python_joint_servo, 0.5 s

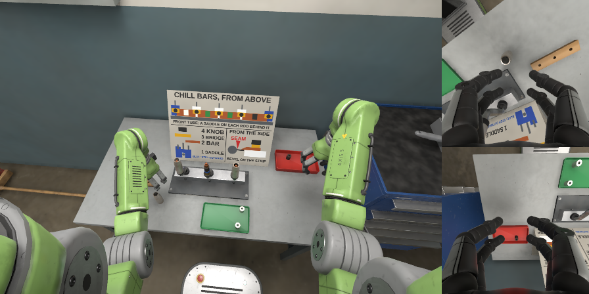R joints 13 -24 93 42 124 142 21, 473 -287 1024, 0 0 -100, -1 100 0, 40, tips 18 -28 147, 18 28 147, -18 28 146, -18 -28 146. L joints 17 -24 64 61 135 126 -2, 438 304 895, 0 0 -100, 52 85 0, 45, tips 18 31 146, 18 -30 147, -18 -29 146, -18 30 146. Torso joints 799. Base. Head 5 55. Camera 105 6 1635, 57 5 -82, 9 -100 0
right.servo_j([0.226, -0.416, 1.618, 0.724, 2.171, 2.483, 0.364])
right.gripper.move(0.040)
right.move_thumb(0.018, -0.028, 0.147)
right.move_index(0.018, 0.028, 0.147)
right.move_middle(-0.018, 0.028, 0.146)
right.move_ring(-0.018, -0.028, 0.146)
left.servo_j([0.289, -0.426, 1.114, 1.073, 2.365, 2.195, -0.040])
left.gripper.move(0.045)
left.move_thumb(0.018, 0.031, 0.146)
left.move_index(0.018, -0.030, 0.147)
left.move_middle(-0.018, -0.029, 0.146)
left.move_ring(-0.018, 0.030, 0.146)
torso.move(0.799)
base.move(0.000, 0.000, 0.000)
head.move(0.086, 0.959)

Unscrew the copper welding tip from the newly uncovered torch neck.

left.servo_j([0.267, -0.406, 1.256, 0.976, 2.296, 2.302, -0.419])
left.gripper.move(0.041)
left.move_thumb(0.018, 0.030, 0.146)
left.move_index(0.018, -0.028, 0.146)
left.move_ring(-0.018, 0.029, 0.146)
head.move(0.087, 0.959)
